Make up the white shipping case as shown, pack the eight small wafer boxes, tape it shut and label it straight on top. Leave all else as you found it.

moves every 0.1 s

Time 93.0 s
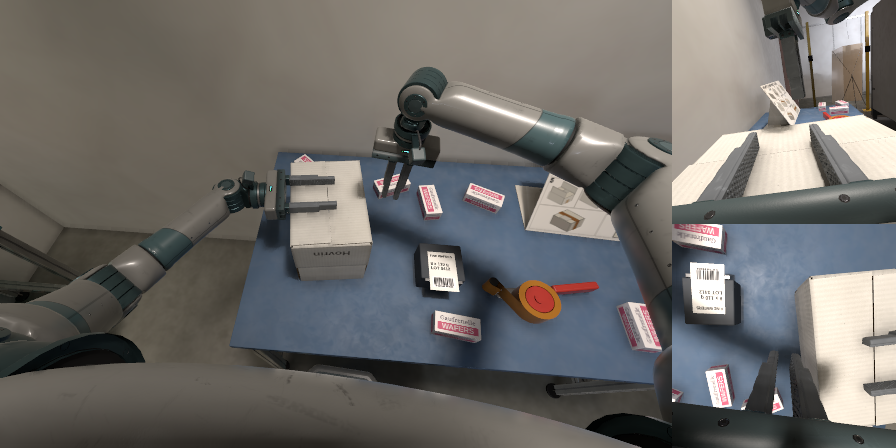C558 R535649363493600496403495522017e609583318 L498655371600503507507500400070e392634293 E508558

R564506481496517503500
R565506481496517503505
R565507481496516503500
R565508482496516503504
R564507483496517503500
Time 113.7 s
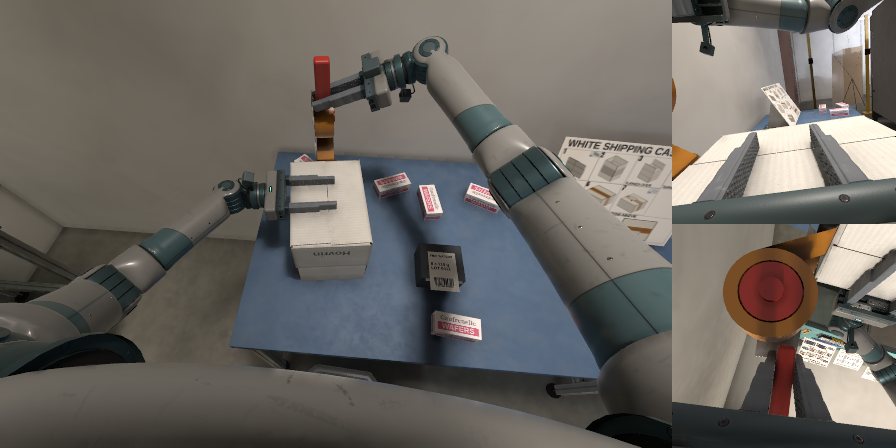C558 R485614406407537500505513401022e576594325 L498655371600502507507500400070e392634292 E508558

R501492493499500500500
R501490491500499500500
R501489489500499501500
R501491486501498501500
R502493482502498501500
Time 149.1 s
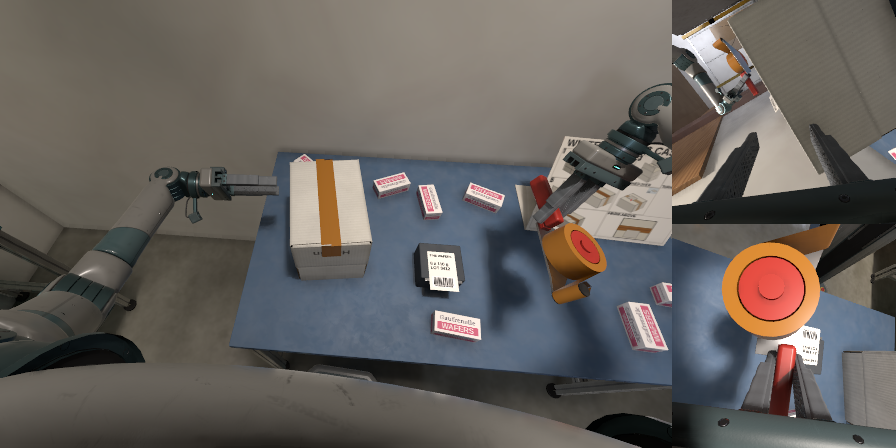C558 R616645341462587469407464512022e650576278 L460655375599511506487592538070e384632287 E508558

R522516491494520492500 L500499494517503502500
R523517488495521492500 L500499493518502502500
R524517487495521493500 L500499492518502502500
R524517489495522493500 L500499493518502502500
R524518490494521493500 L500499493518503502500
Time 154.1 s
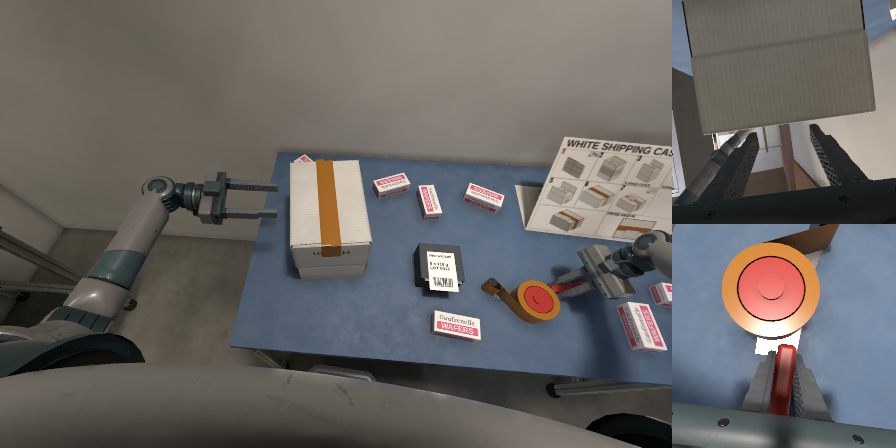C558 R654711323469595497490499599023e649597261 L461655365598518507492500600070e384637275 E508558

hold
hold
R499493499
R499481499e509486497
R500470499
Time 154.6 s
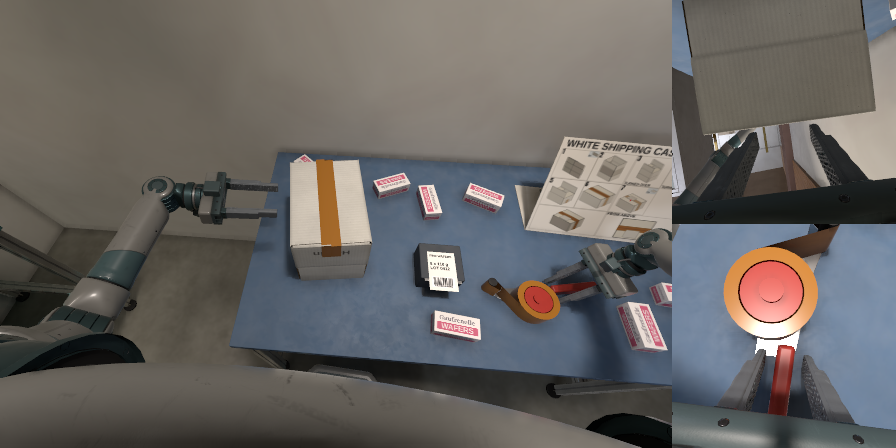C558 R654708323469595497490499599050e650596260 L461655365598517507492500600070e384637275 E508558

R500464498
R499460498500500500505
R497456501
R496452504500500500505
R494450505
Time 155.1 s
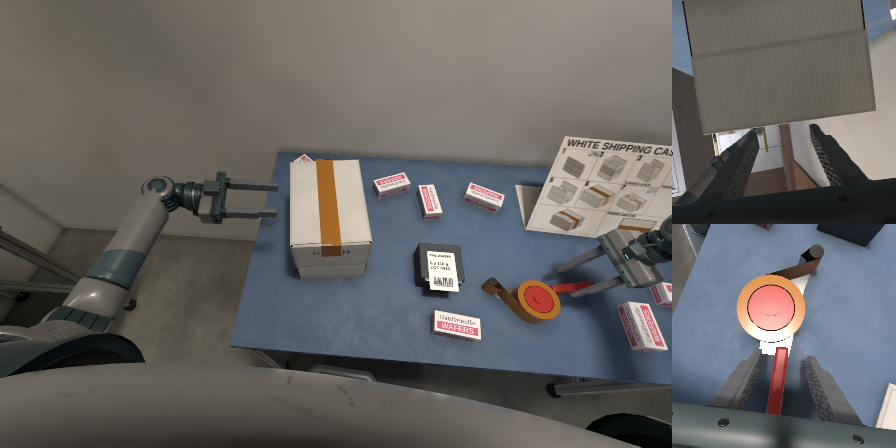C558 R654693324470595498490499599060e657585254 L461655365598517507492500600070e384637275 E508558

R494459504
R495473502
hold
hold
hold
hold
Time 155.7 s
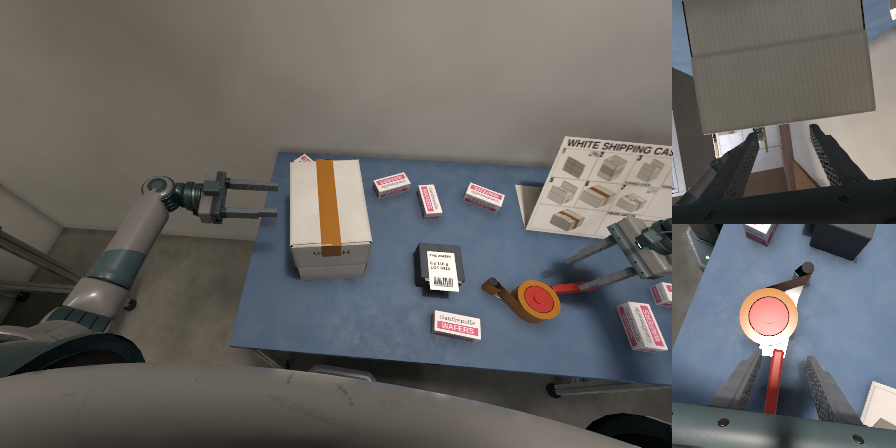C558 R652683325469595497490499599060e659580252 L461655365598517507492500600070e384637275 E508558

R499499499
hold
R500500499
hold
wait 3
R488497506503493502500
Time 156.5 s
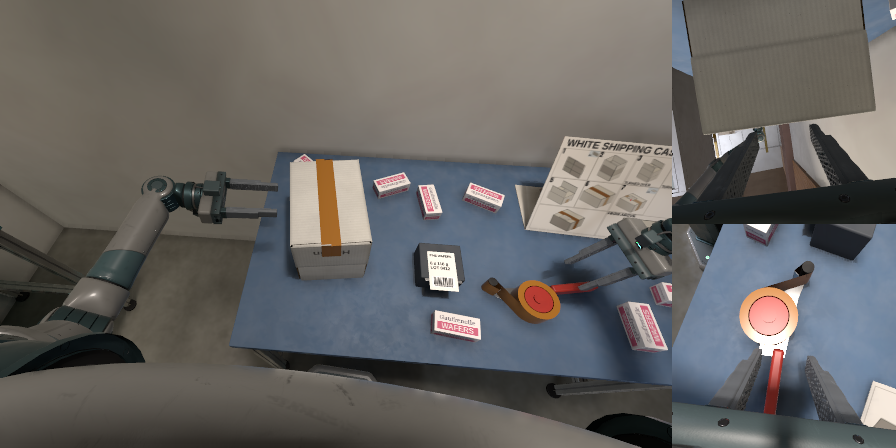C558 R653683325469595497490499599060e659580252 L461655365598517507492500600070e384637275 E508558

R478495513506487504504
R468493519509481506500
R466492520510480507500
R466492519510479507497
R467493518509480507500e494506515
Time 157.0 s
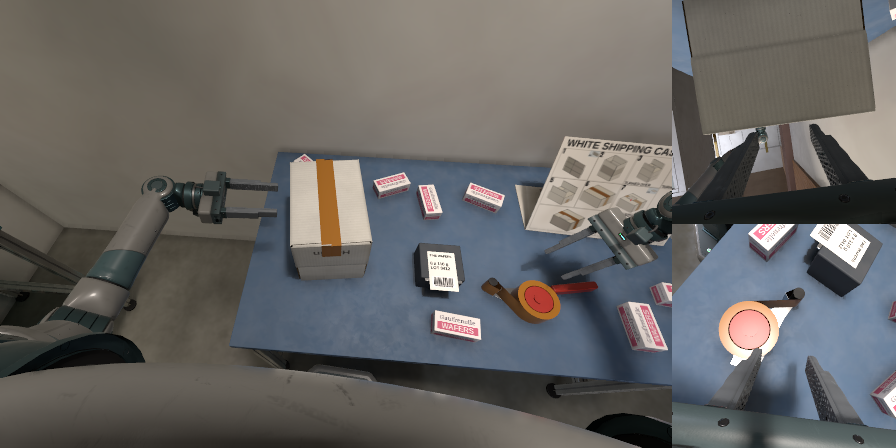C558 R640681333461592500465486592061e657582255 L461655365598517507492500600070e384637275 E508558

R467493518510480506500
R467492518511480507500
R466493517511480507500
R466492517511481507500
R466492517511481507505
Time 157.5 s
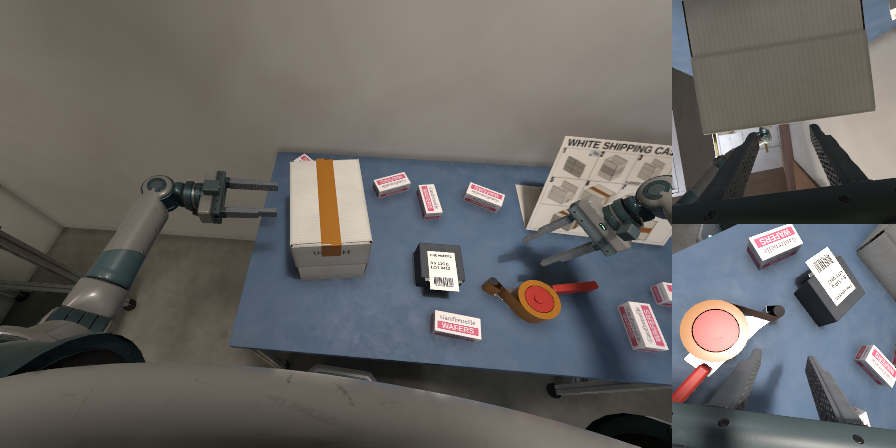C558 R627678340453588501443468576061e655585261 L461654365598517507492500600070e384637275 E508558

R465491517511481507500
R465491515512481507500
R465491515512481507500
R465492514513482507500
R465492514513482507500
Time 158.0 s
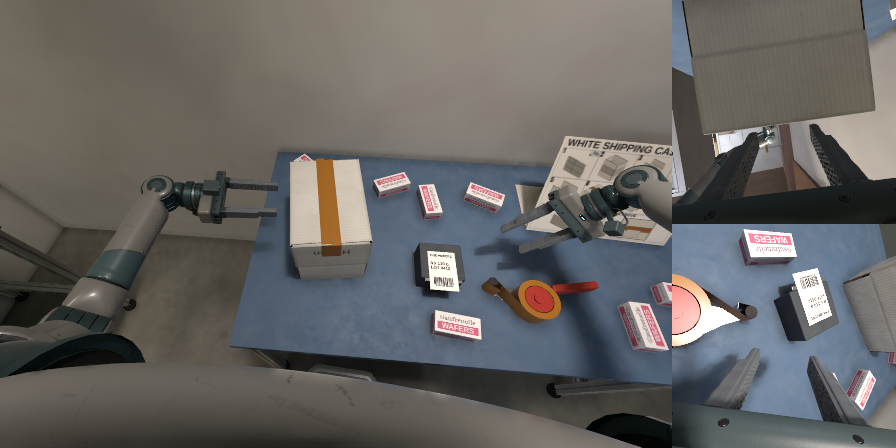C558 R613675347444583501429451551066e652589266 L461654365598517507492500600070e384637275 E508558

R464491514513482508500
R465491513513482508503e488509517
R465491512514482508500
R465491511514483507496
R465491511515484507500
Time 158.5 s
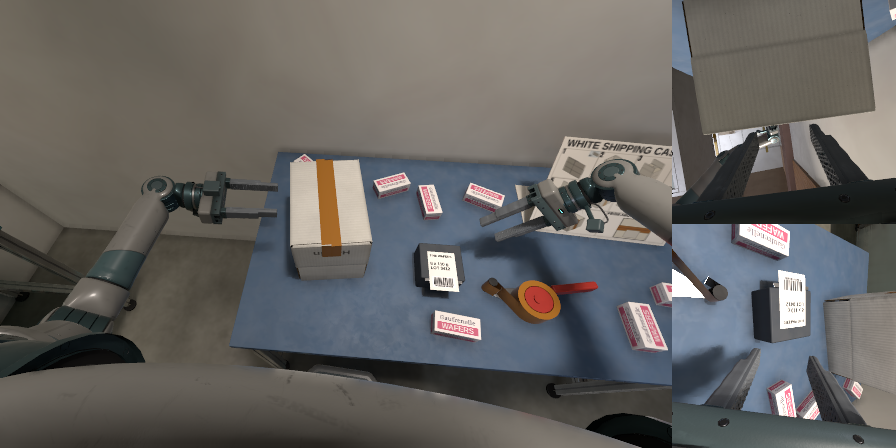C558 R598672353435576501426436521065e648593271 L461655364598517507492500600070e384637275 E508558

R466492511515484507500
R466492511515484508500
R466492511515484508500
R466492510515484508500
R467492509516485508504
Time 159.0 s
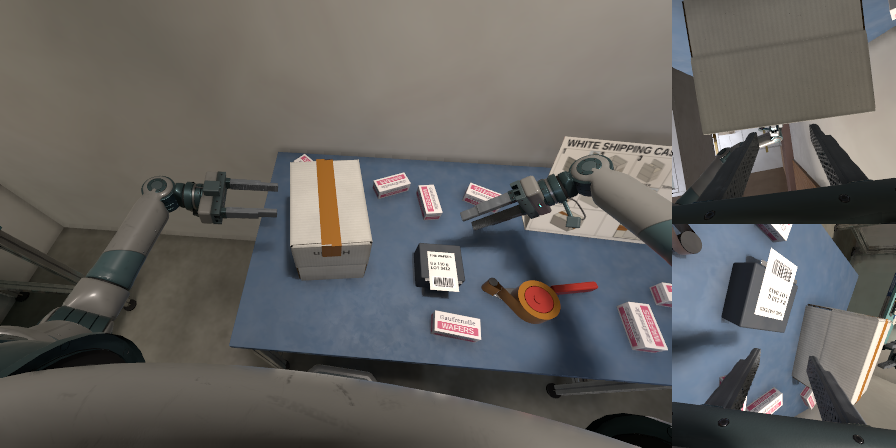C558 R584669357426568500433427489065e642599275 L461655364598517507492500600070e384637275 E508558

R467492508517485508500
R467492508517486508497
R467491508517486508500e485511514
R466492508517486508500
R466492508517486508500
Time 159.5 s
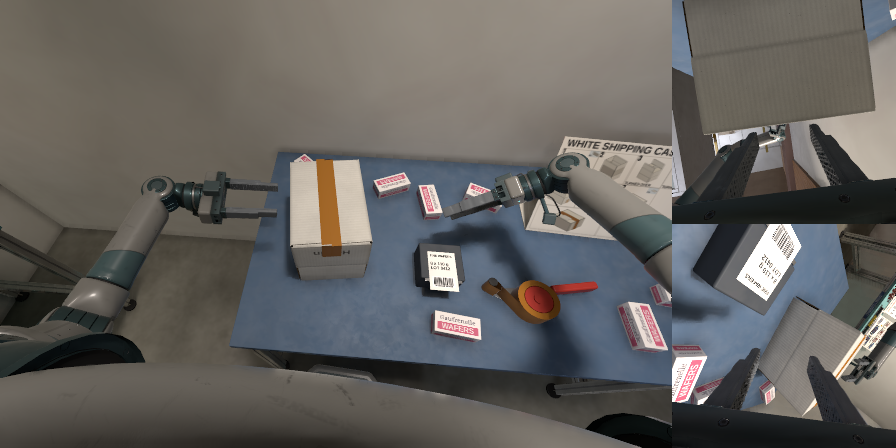C558 R571666361419559499447426458066e637604279 L461655364598517507492500600070e384637275 E508558

R466493507518487508500
R467493506518488509500
R467493506518488509505
R467492506518488509500
R466492506518488509500
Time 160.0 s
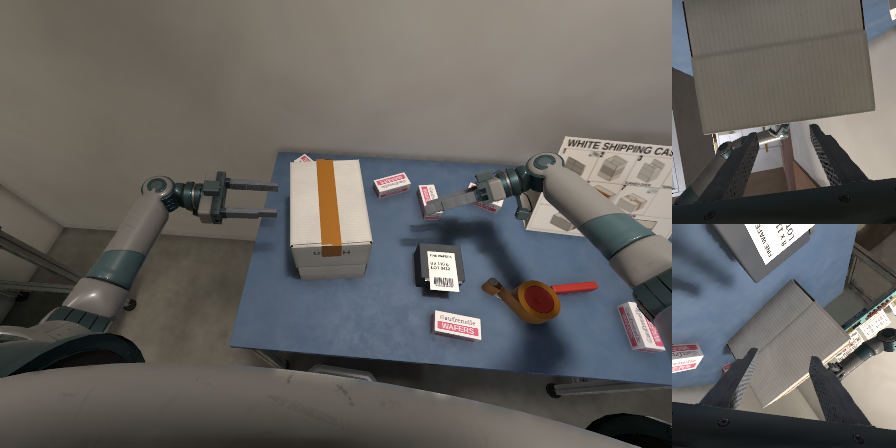C558 R558664364413549498464434434071e629610283 L461655364598517507492500600070e384637275 E508558

R467492505519489509497
R468493504519490509500
R469493504519491509500e480512510
R470493505519491509500
R470492505520491509500
